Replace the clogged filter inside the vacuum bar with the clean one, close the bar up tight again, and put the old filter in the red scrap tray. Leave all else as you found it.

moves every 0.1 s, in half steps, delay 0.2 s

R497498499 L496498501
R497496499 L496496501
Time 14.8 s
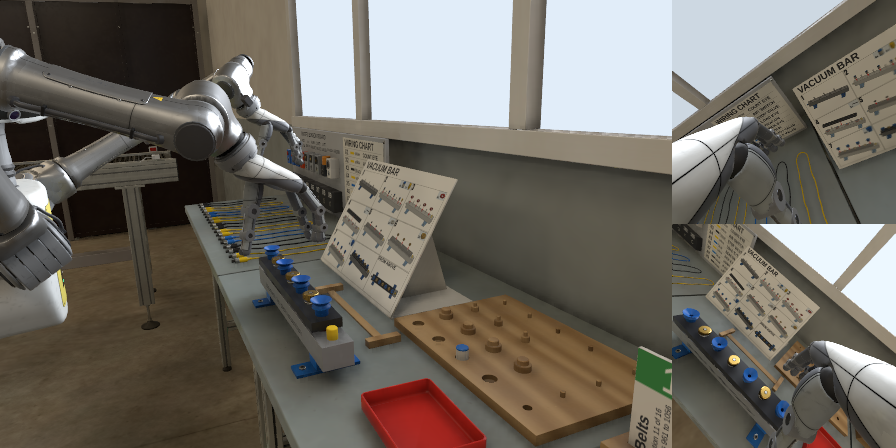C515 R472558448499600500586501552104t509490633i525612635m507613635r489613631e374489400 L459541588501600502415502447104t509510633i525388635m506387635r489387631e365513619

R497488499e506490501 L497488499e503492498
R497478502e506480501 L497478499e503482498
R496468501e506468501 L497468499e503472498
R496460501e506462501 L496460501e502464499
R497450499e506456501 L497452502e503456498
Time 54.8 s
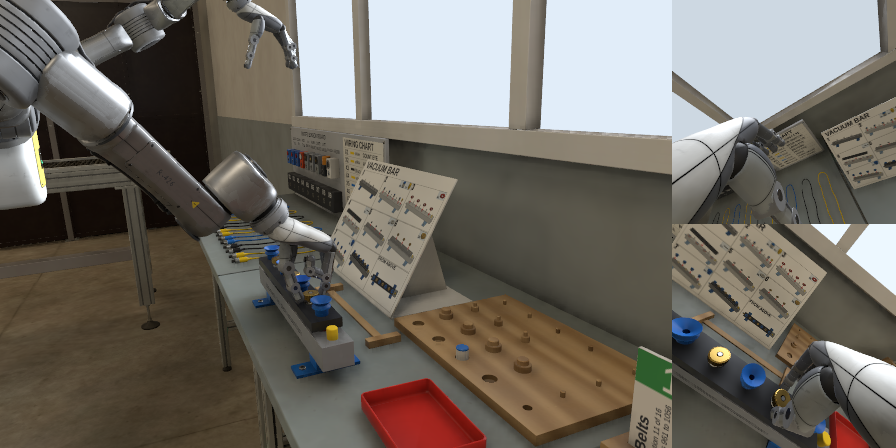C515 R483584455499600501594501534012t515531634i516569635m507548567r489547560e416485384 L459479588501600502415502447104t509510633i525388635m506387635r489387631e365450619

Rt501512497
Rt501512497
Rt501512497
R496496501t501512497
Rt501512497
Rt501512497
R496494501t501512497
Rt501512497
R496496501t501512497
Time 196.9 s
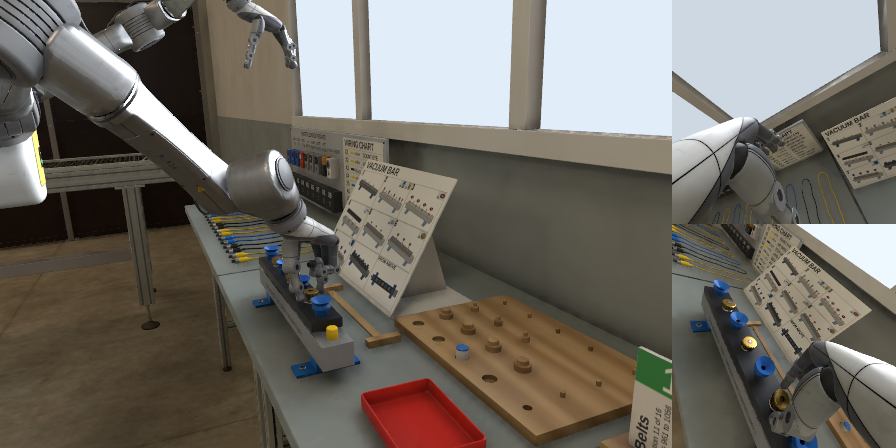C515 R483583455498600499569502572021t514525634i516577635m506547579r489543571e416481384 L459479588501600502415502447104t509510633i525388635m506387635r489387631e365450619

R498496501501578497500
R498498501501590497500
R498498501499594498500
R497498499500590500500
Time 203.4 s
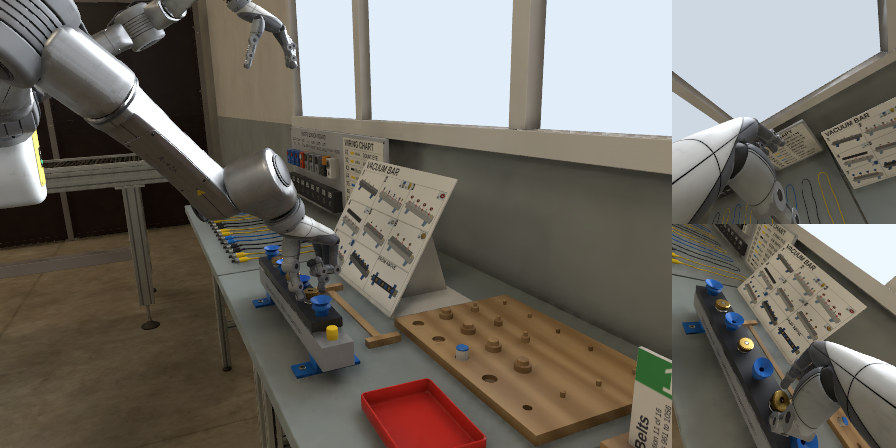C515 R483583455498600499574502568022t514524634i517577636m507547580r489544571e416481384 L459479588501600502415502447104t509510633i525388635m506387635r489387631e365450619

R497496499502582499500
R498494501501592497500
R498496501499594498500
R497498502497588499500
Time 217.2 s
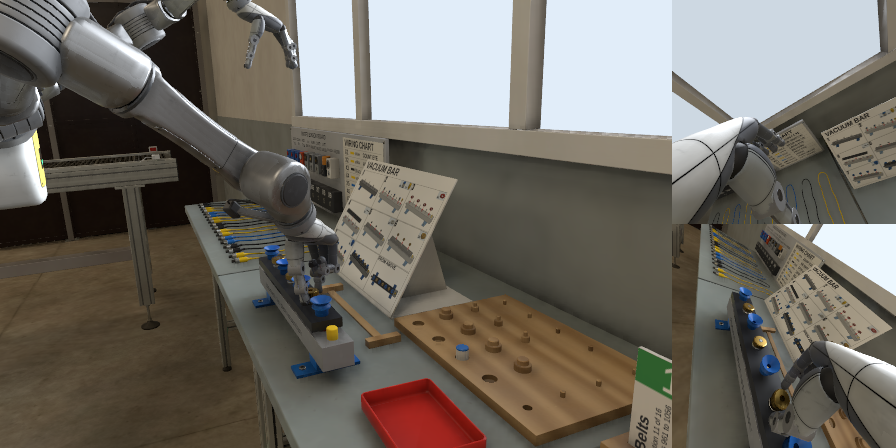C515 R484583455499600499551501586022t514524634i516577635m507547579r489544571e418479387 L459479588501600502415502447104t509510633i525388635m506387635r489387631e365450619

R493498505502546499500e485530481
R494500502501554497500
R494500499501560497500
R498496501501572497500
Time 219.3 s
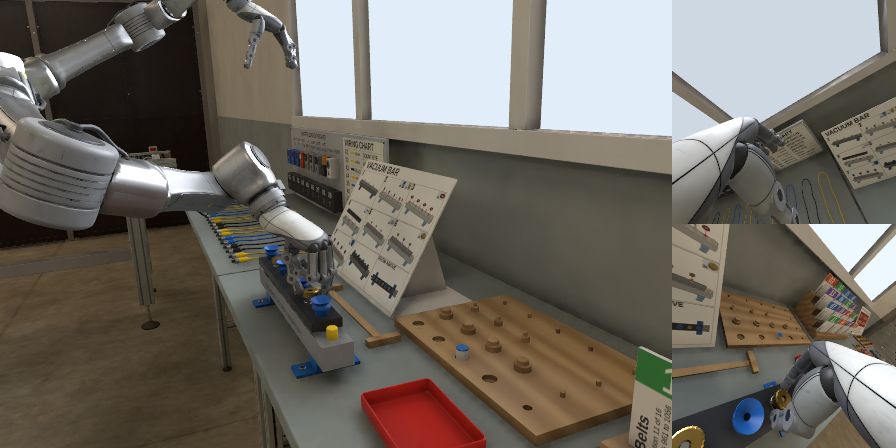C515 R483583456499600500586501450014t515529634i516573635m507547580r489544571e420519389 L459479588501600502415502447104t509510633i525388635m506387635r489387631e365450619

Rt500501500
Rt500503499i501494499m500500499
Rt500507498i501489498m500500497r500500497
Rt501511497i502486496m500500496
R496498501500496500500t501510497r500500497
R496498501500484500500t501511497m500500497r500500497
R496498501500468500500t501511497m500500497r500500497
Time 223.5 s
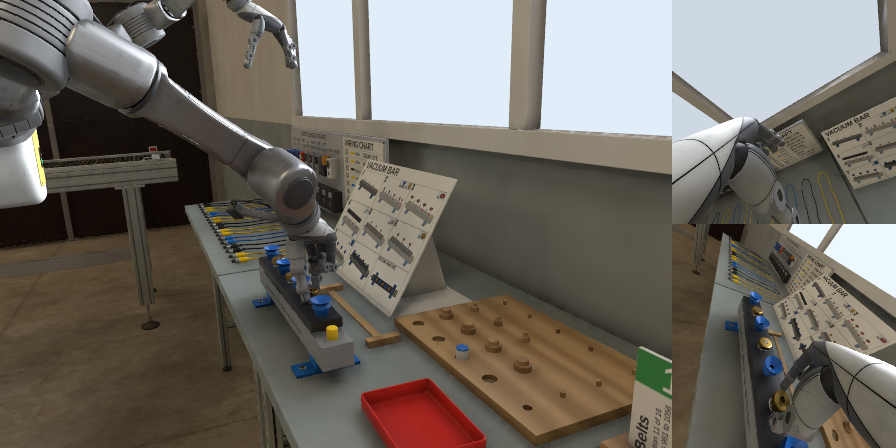C515 R483583455500600499535501594021t514524634i517576635m507547576r489543567e420481387 L459479588501600502415502447104t509510633i525388635m506387635r489387631e365450619

R499496498499538498500
R497496502501540497500
R493498505502542499500e484520484
R491500504502548499500
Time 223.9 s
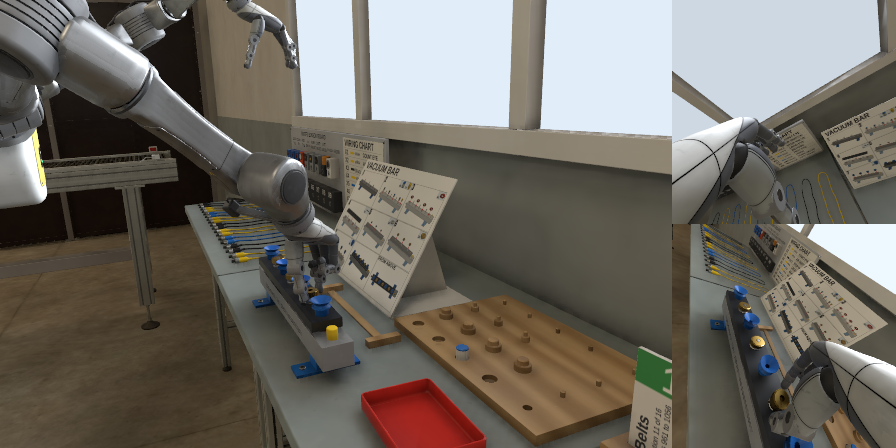C515 R484583455499600498554502584021t514524634i517577635m507546580r489543571e418479386 L459479588501600502415502447104t509510633i525388635m506387635r489387631e365450619

R494500499502556499500e479548476
R497498499501560497500
R497498499501574497500
R498496501501588497500
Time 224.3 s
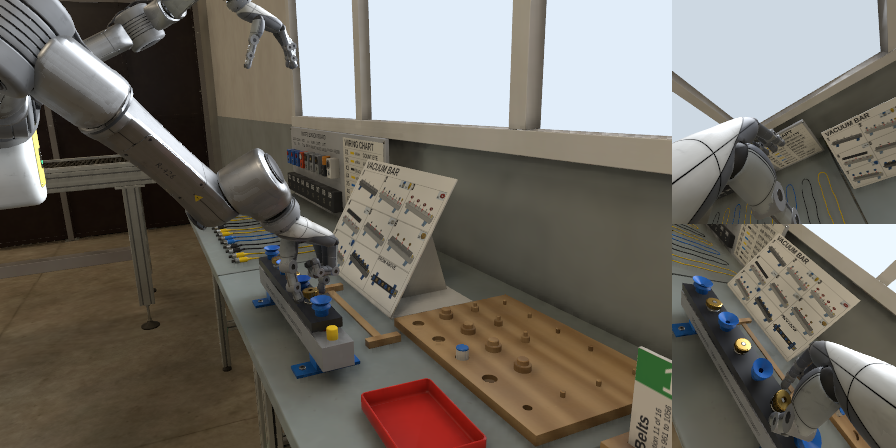C515 R483583456498600499580502560021t514524634i517577635m507546580r489543571e414486382 L459479588501600502415502447104t509510633i525388635m506387635r489387631e365450619

R498496501502594499500
R498496501500592500500e521606517
R497498502497584499500
R495498503496574501500
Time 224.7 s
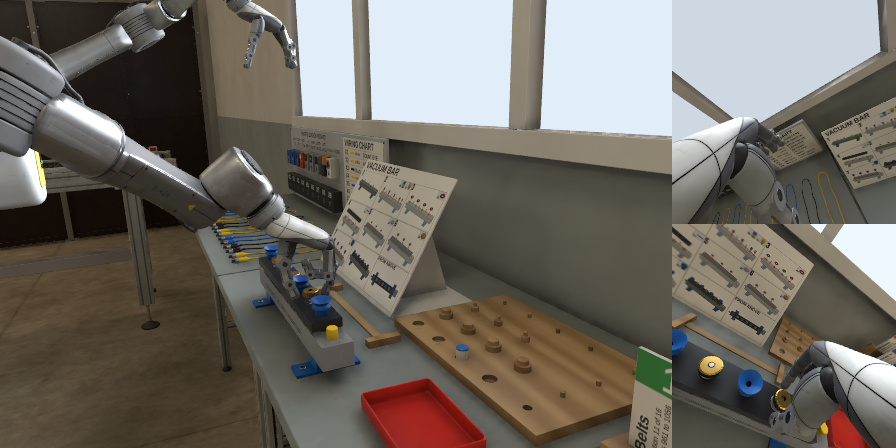C515 R483583456499600502600501503021t514524634i517577635m507546580r489543571e414504381 L459479588501600502415502447104t509510633i525388635m506387635r489387631e365450619

R495498503497558502500
R495498503497544502500
R496498501497526499500
hold
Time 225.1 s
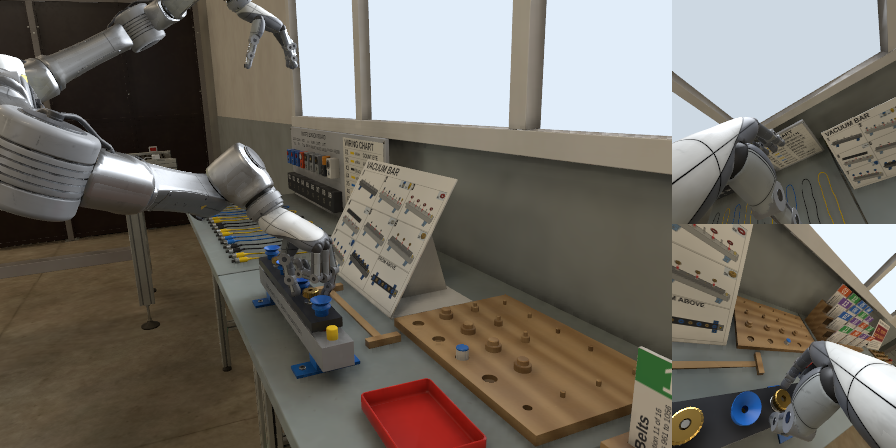C515 R483583456500600502590501456021t514524634i517577635m507546580r489543571e419519387 L460479588501600502415502447104t509510633i525388635m506387635r489387631e365450619

R496498501498500501500
hold
Rt500502500
Rt501505500i500497500
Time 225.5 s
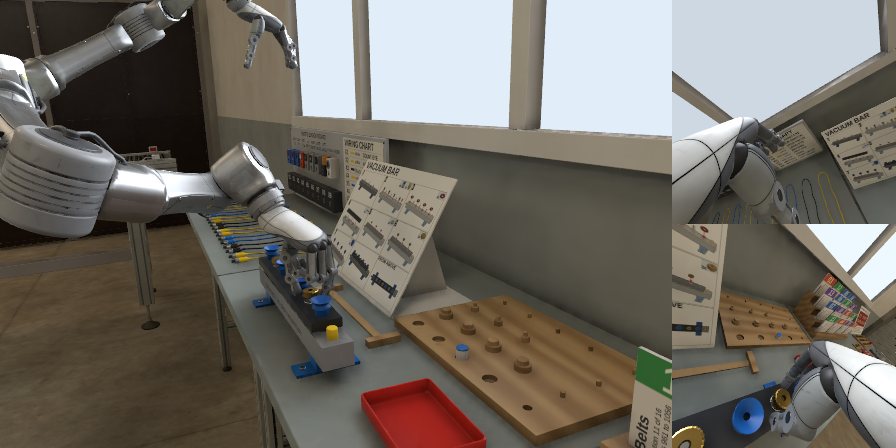C515 R483583456500600501586501450021t514524634i517577635m507546580r489543571e420520388 L459479588501600502415502447104t509510633i525388635m506387635r489387631e365450619

Rt501505500
Rt501505500i500497500
Rt501504500i500497500
Rt501504500i500497500
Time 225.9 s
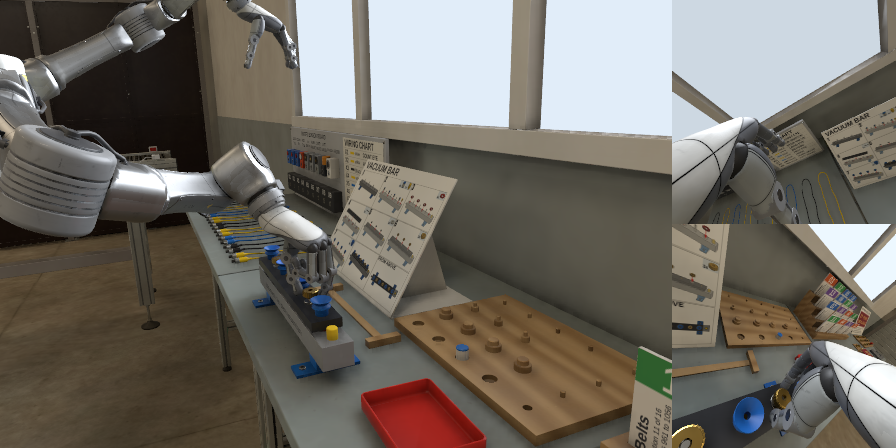C515 R483583456499600501586501450014t515530634i517574635m507546580r489543571e420520389 L459479588501600502415502447104t509510633i525388635m506387635r489387631e365450619

Rt501503500i500496500
Rt500499500i500501500
Rt500503499i500496499
Rt501508498i501492498m500500497r500500497
Rt501510498i501490498
R497498499500488500500t500509498m500500496r500500497
R497498499500472500500t501509498i501490498m500500497r500500497
R497498499500454500500t500510497i501489497m500500497r500500497e483448475
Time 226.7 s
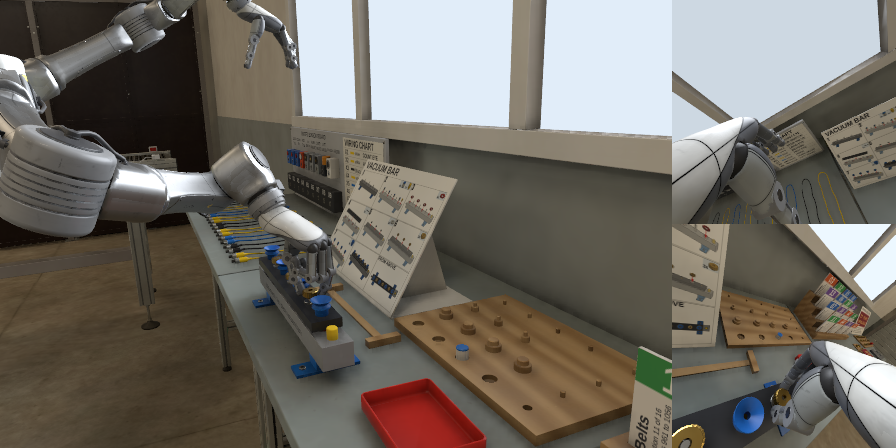C515 R483583456499600501587501450010t516533634i517572635m507547577r489543568e419520388 L459479588501600502415502447104t509510633i525388635m506387635r489387631e365450619

R499498498500438500500t500511497m500500497r500500497
R499498498502424499500t500511497m500500497r500501497
R499498498502414499500t501511497i502491498m500500497r500501497
R499496498502406499500t501511497m500500497r500501497
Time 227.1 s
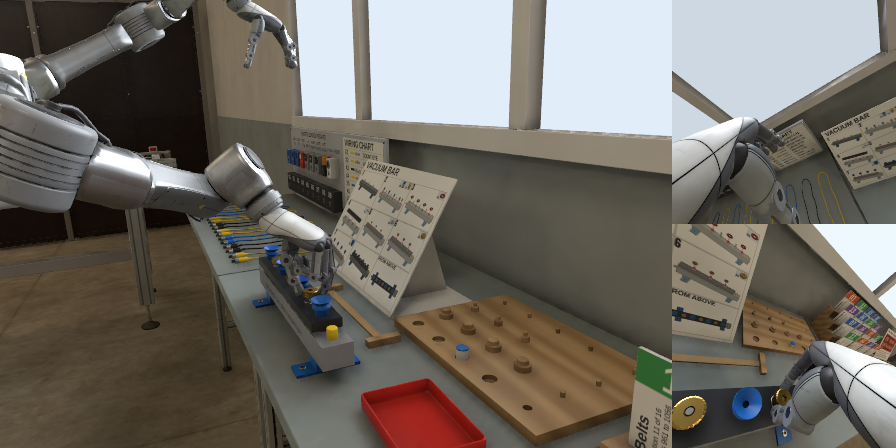C515 R483583456499600500599501484010t516532634i516571635m507547573r489544565e415507382 L459479588501600502415502447104t509510633i525388635m506387635r489387631e365450619

R497498499503404501500t500511497m500501497
R498498501503414501500t501512497r500501498
R498498501503426501500t501512497
R500496500502434499500t501512497m500501499r500502499
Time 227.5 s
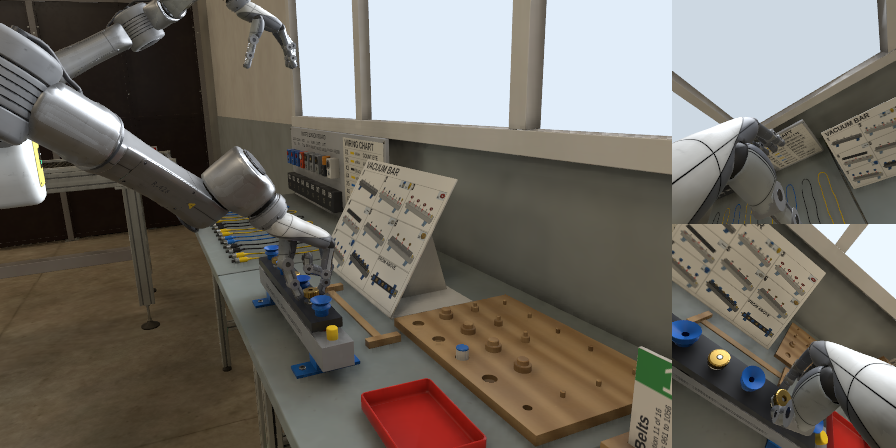C515 R483583456499600499588502547010t516532634i517570635m507547569r489545561e413488382 L459479588501600502415502447104t509510633i525388635m506387635r489387631e365450619

R502496499502444499500t501512497i500493498
R502496499502454499500
R502498499500458500500
R500498500500460500500
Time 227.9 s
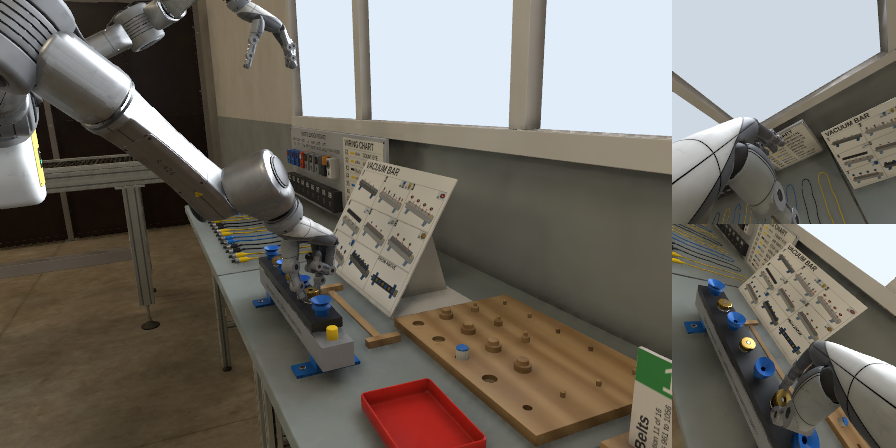C515 R483583455499600499561501580012t515531634i517569635m507548568r489547560e417480386 L459479588501600502415502447104t509510633i525388635m506387635r489387631e365450619

R499496503500462500500
R501496504500474500500
hold
R501496502
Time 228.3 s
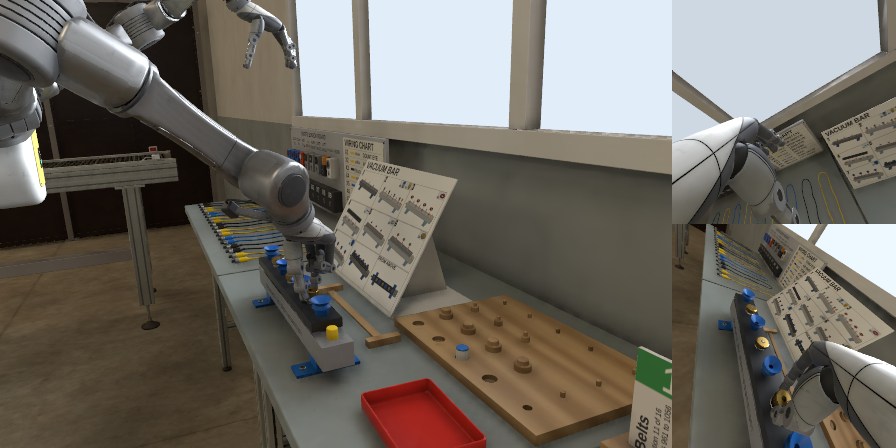C515 R483583455500600499537501593012t515531634i517570635m507548568r489547560e419481387 L459479588501600502415502447104t509510633i525388635m506387635r489387631e365450619

hold
hold
R498498501
hold
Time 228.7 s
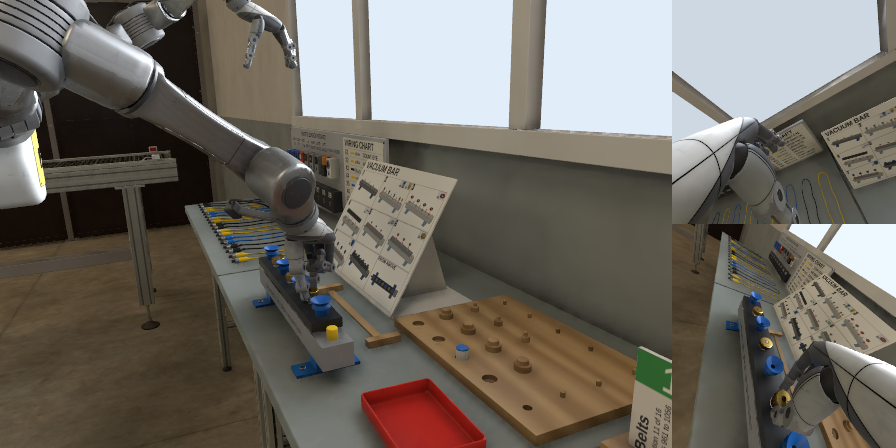C515 R483583455499600499535501594012t515531634i517570635m507548568r489547560e419481387 L459479588501600502415502447104t509510633i525388635m506387635r489387631e365450619

hold
hold
Rt501512497
Rt500506499i500497500
Rt500499500i500501500
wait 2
Rt500499500i500501500
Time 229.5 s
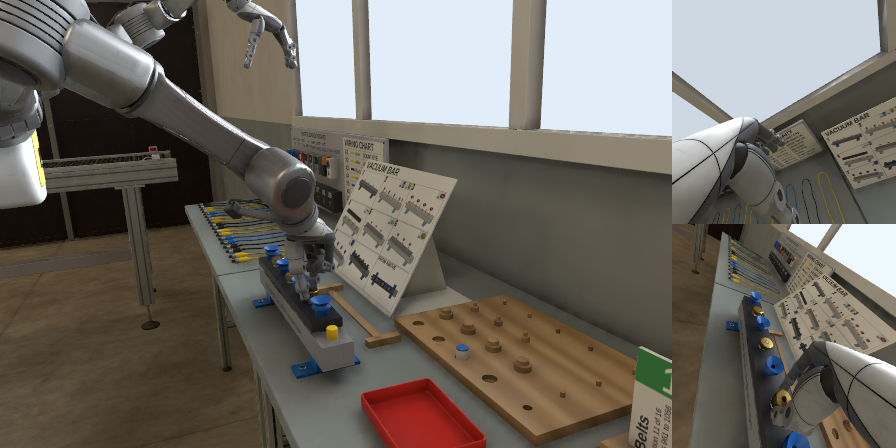C515 R483583455499600499535501594013t515530634i516571635m507548568r489547560e419481387 L459479588501600502415502447104t509510633i525388635m506387635r489387631e365450619

Ri500502500
Rt499497500i500504500
Rt499496500i500503500
Rt500497500i500501500m500500501
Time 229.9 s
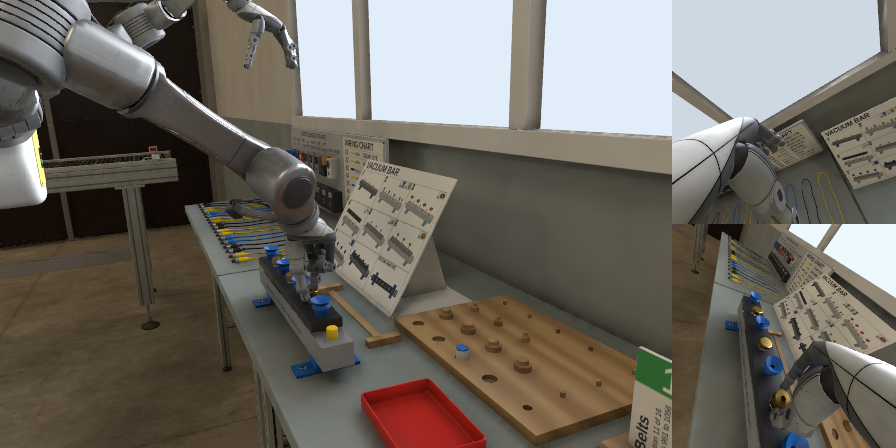C515 R483583455499600499535501594016t515529634i517573635m507548568r489547560e419481387 L459479588501600502415502447104t509510633i525388635m506387635r489387631e365450619

Rt500498499i500501500m500499506r500498505
R497498499500508500500t500499500
R498498501500522500500m499500506r500499506
R500496500500534500500m499500506r500499506
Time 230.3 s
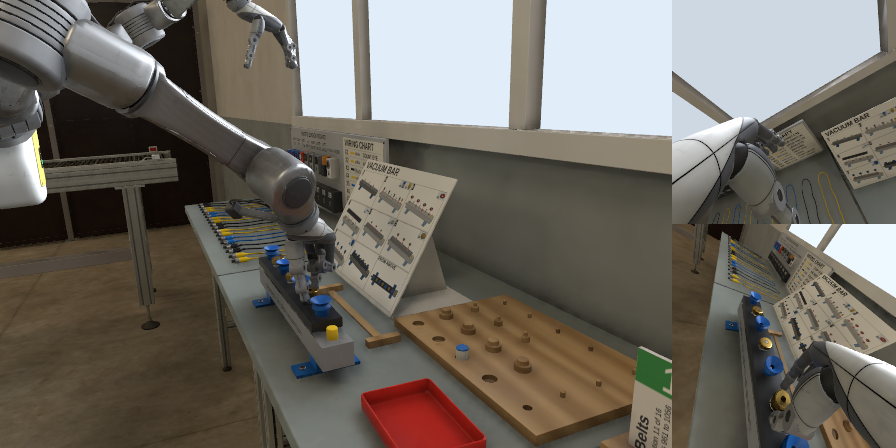C515 R483583455499600499536501593020t514525634i516575635m507548571r489546563e419481387 L459479588501600502415502447104t509510633i525388635m506387635r489387631e365450619

R498496501501538497500i500501501m500499506r500499505
R497496502501540497500m500500502r500499504
R493498505502542499500m500500502
R493498505502550499500e485534481
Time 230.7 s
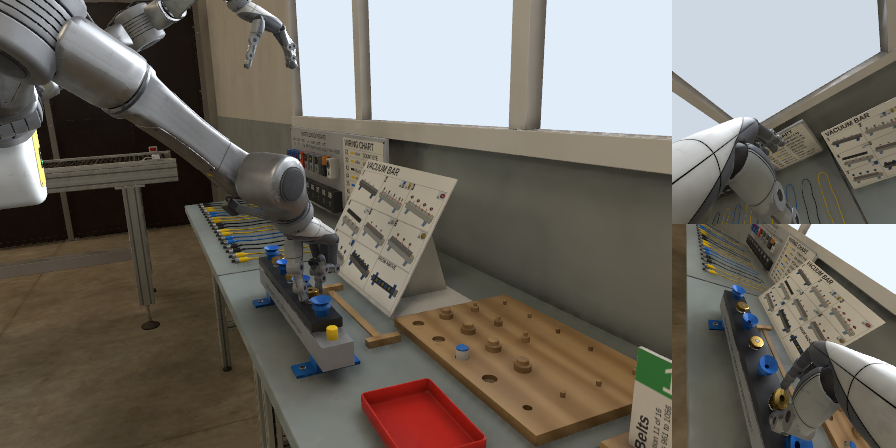C515 R483583455499600499556502583021t514525634i517577635m507547579r489544570e417479386 L459479588501600502415502447104t509510633i525388635m506387635r489387631e365450619

R494500502502558499500
R497500499501566497500
R498498501501578497500
R498496501501590497500
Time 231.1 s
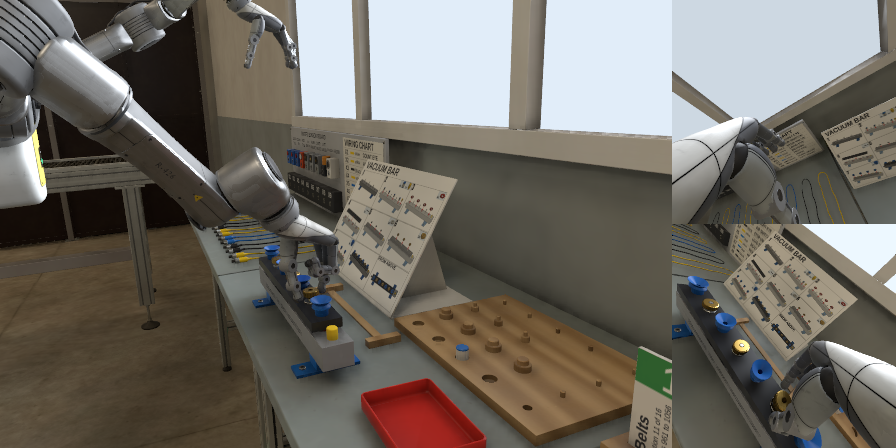C515 R483583456498600499582502557021t514525634i517577636m507547580r489544571e414486382 L459479588501600502415502447104t509510633i525388635m506387635r489387631e365450619

R497496499499594498500
R497496499500590500500
R497498502498580501500
R495498503497570499500
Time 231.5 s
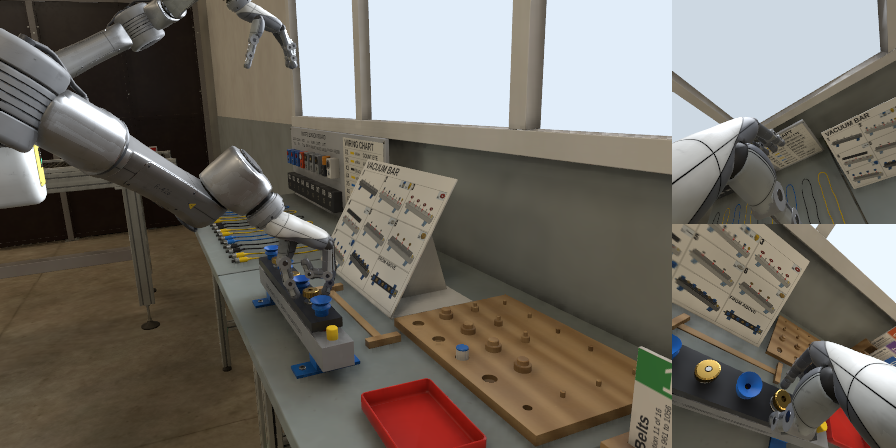C515 R483582455499600501600501498021t514525634i517577636m507547580r489544571e415503382 L459479588501600502415502447104t509510633i525388635m506387635r489387631e365450619

R495498503496554501500
R497498502497538502500e525542529
R496498501498520501500
R496498501
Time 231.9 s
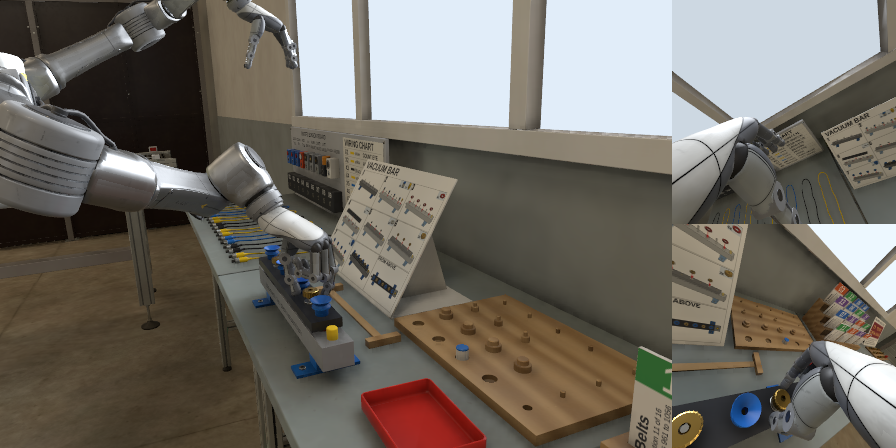C515 R483582456500600501589501454021t514525634i517577636m507547580r489544571e420517388 L459479588501600502415502447104t509510633i525388635m506387635r489387631e365450619

hold
hold
Rt501504500i500496500
R498498501t501506500i500494500
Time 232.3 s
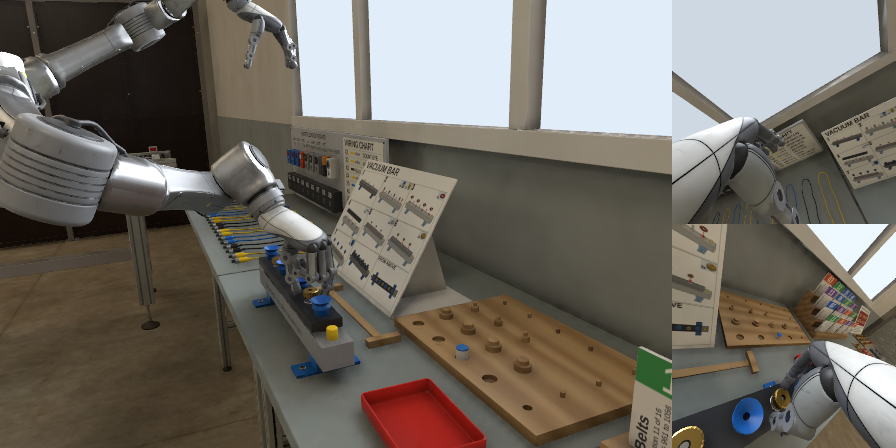C515 R483583456500600501586501449021t514525634i517577636m507547580r489544571e420518388 L459479588501600502415502447104t509510633i525388635m506387635r489387631e365450619

Rt501506500i500494500
Rt501505500i500494500
Rt501504500
Rt500501499i500496499
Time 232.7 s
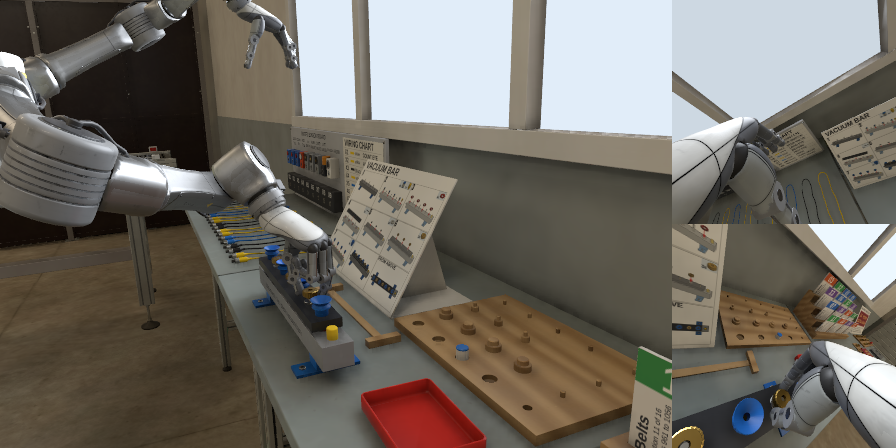C515 R483583456500600501586501449012t515531635i517571636m507547580r489544571e420518389 L459479588501600502415502447104t509510633i525388635m506387635r489387631e365450619

Rt500505498i500492497m500500499r500500499
Rt501510497i502488496m500500496r500500497
R496498501500496500500t501512497i502487496
R496496501500482500500t501511497i502488497m500500497r500500497
R496496501500466500500t500511497m500500497r500500497
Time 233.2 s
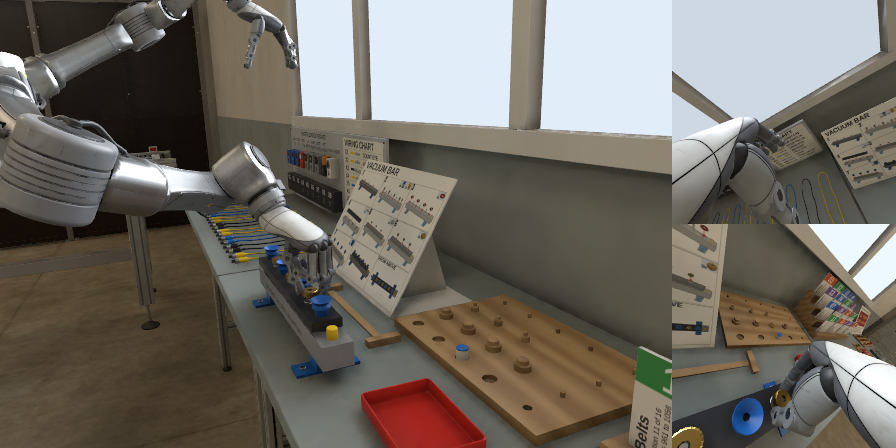C515 R483583456500600501586501450011t515531634i517570635m507547578r489544569e420517388 L459479588501600502415502447104t509510633i525388635m506387635r489387631e365450619

R496498501500450500500t500511497m500500497r500500497
R497496499500434500500t500510498m500500497r500500497
R497496499502420499500t500510498m500500497r500501497e476410473
R497496499502412499500t500510498m500500497r500501497
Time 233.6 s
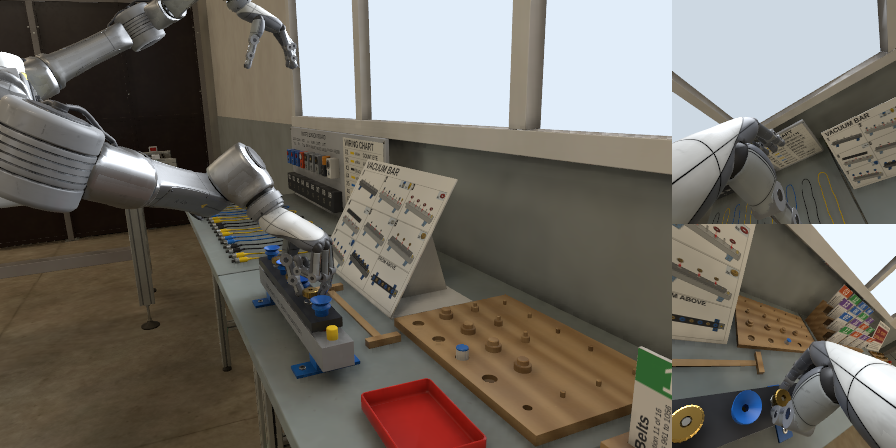C515 R483583456499600500597501475011t516532634i517570636m507547574r489544566e416508383 L459479588501600502415502447104t509510633i525388635m506387635r489387631e365450619

R497496499502406499500t500511497m500500497r500501497
R497498499503408501500t500511497m500500497
R497498499503418501500t500511497m500501498r500501498
R498498501503430501500t500511497m500501498
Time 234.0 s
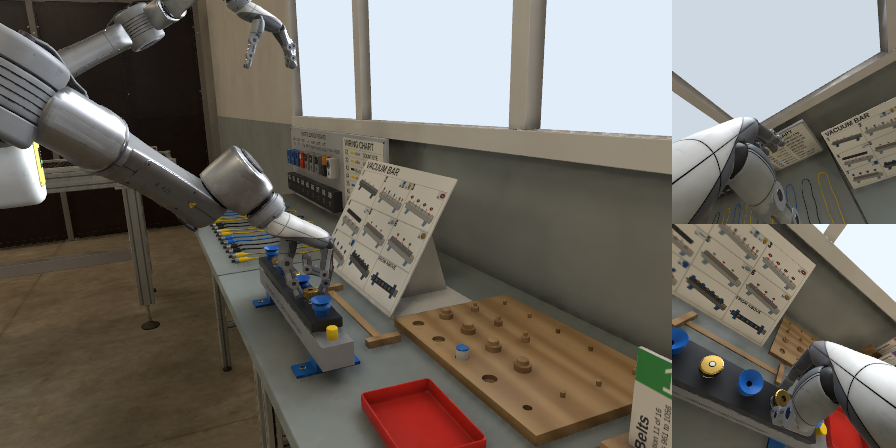C515 R483583456499600499593501536011t515531634i517569635m507547570r489545562e414488382 L459479588501600502415502447104t509510633i525388635m506387635r489387631e365450619

R499498498503440501500t500511497m500501499r500501499
R499496498502450499500t500512497
R499498498499458498500t500512497i501490497
R497498499500460500500t501512497
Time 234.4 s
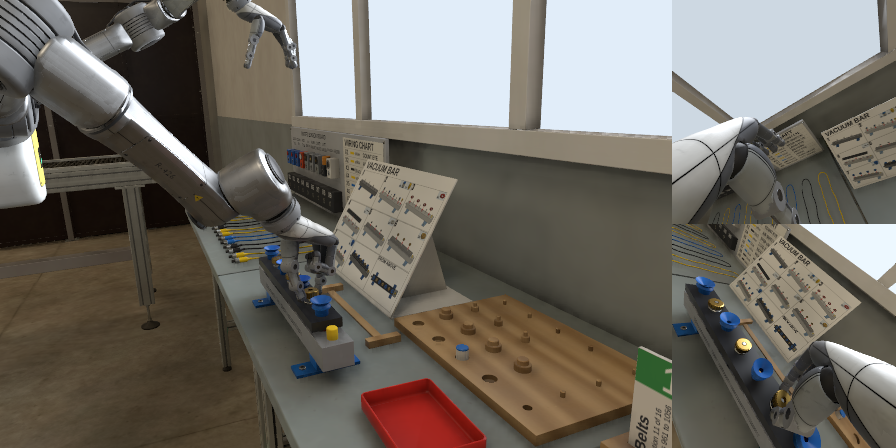C515 R483583455499600500565501576012t515530634i517569635m507548568r489546560e417480385 L459479588501600502415502447104t509510633i525388635m506387635r489387631e365450619

R498498501498460501500t501512497
R497498502498462501500t501512497
R497498502501476502500t501512497
R498496501501490502500t501512497
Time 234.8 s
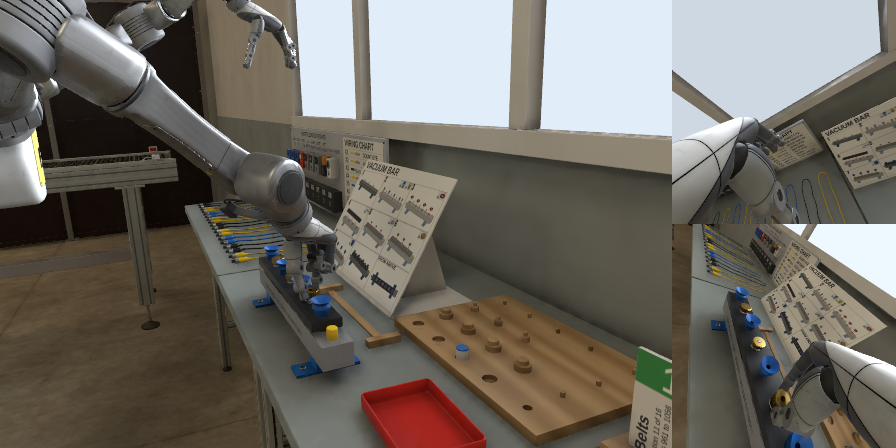C515 R483583455500600499542501591012t515530634i516569635m507548568r489546560e419480387 L459479588501600502415502447104t509510633i525388635m506387635r489387631e365450619

Rt501512497
Rt501512497
R499498503t500509498i501492498
Rt500504499i500497499
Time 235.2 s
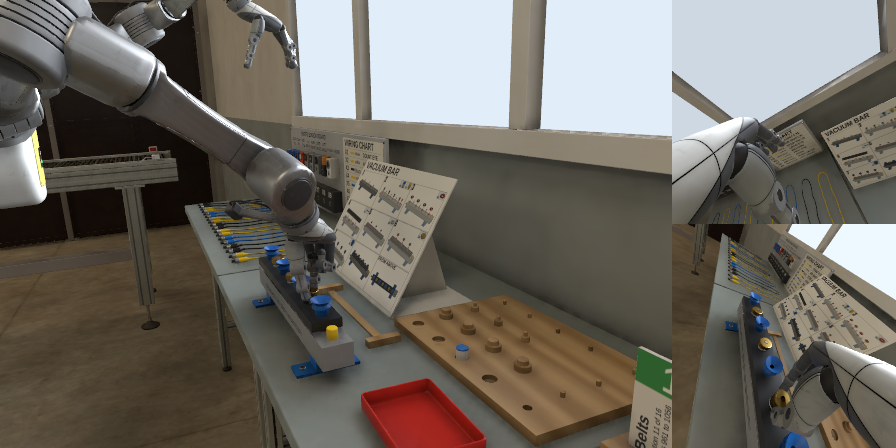C515 R483583455500600500535500594012t515531634i516569635m507548568r489546560e420481387 L459479588501600502415502447104t509510633i525388635m506387635r489387631e365450619

Rt500499500i500501500
hold
Ri500501500
Rt500500499i500501500
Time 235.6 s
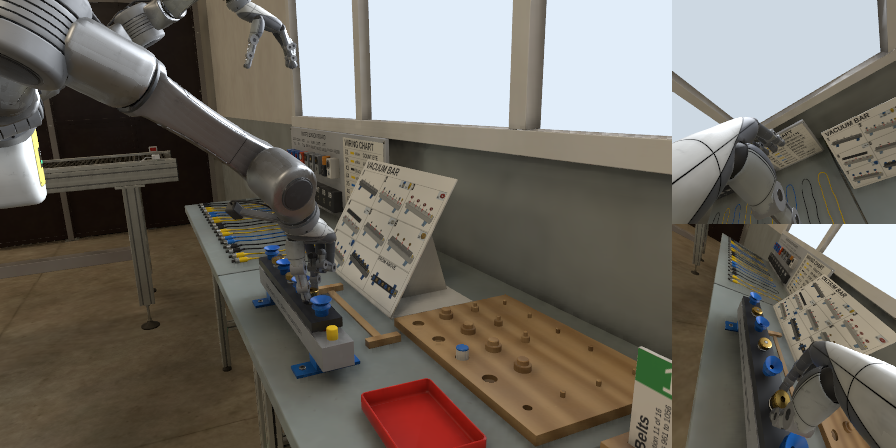C515 R483583455500600500535500594015t515528634i516570635m507548568r489546560e420481387 L459479588501600502415502447104t509510633i525388635m506387635r489387631e365450619

Rt500498500i500503500
Rt499496500i500505500m500499503r500499503
Rt499496500i500505500m500499507r500499506
R496498501t500498500m500498508r500499506
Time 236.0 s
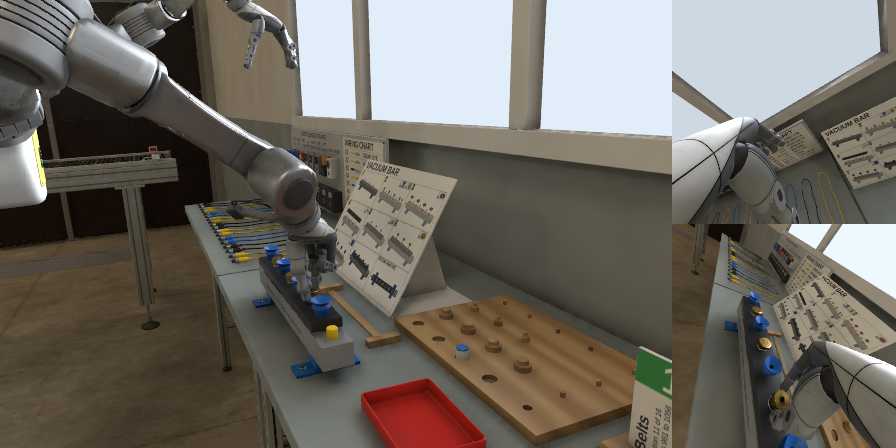C515 R483583455500600500535500594018t515526634i516573635m507548568r489546561e420481387 L459479588501600502415502447104t509510633i525388635m506387635r489387631e365450619

R496498501500502500500i500502500m500499508r500499506
R497498499500512500500m500500505r500499505
R499496498500526500500r500499504
R499496498499536498500m500501502
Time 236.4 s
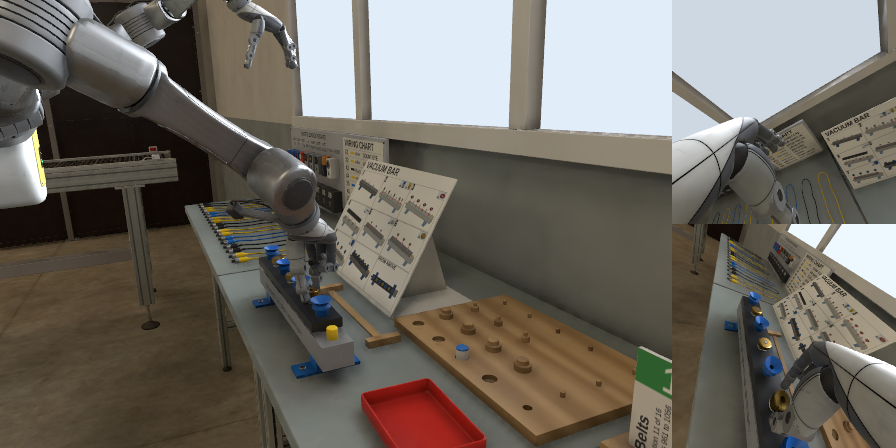C515 R483583455499600500538501593021t514524634i516577635m507546578r489544569e420480387 L459479588501600502415502447104t509510633i525388635m506387635r489387631e365450619

R496496501499540498500
R493498505500540500500
R492500503502542499500
R494500502502550499500
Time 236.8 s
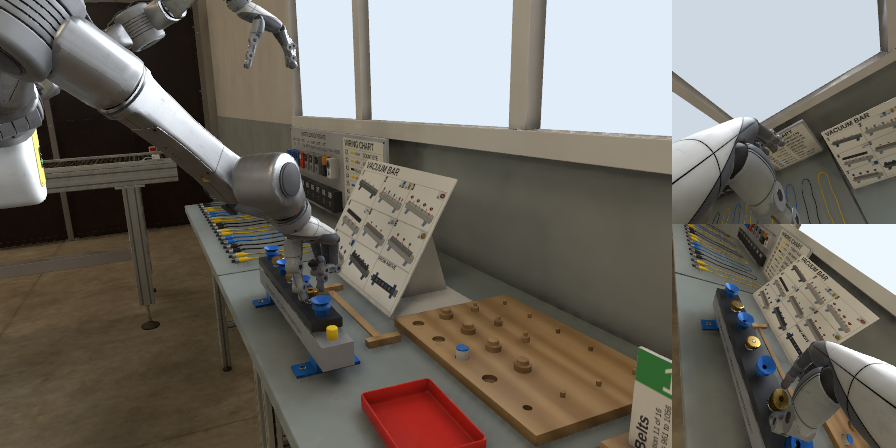C515 R483582455499600499561502579022t514524634i516577635m507547580r489544571e417479386 L459479588501600502415502447104t509510633i525388635m506387635r489387631e365450619

R496500501502556499500
R497498499501564497500e489546484
R497496499501578497500
R496498501502590499500
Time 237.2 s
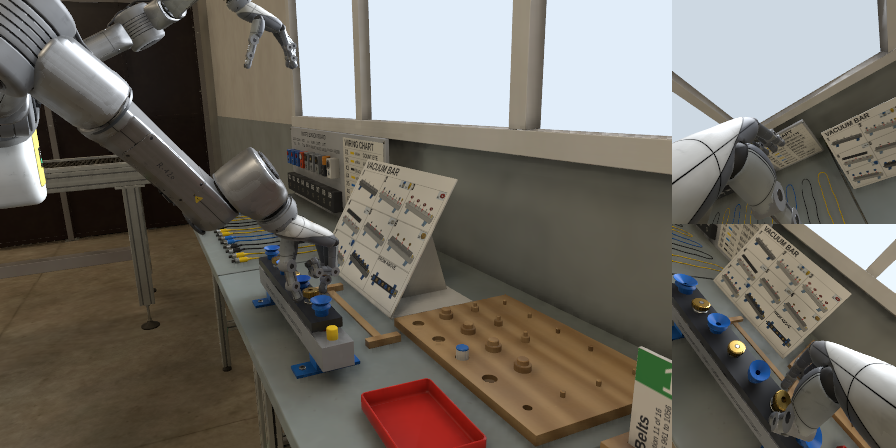C515 R483583456499600499586501551022t514524634i516577635m507547580r489544571e415484383 L459479588501600502415502447104t509510633i525388635m506387635r489387631e365450619

R497496502500594500500
R497498502498590501500
R497498502497580499500
R496500501497568499500e533584533
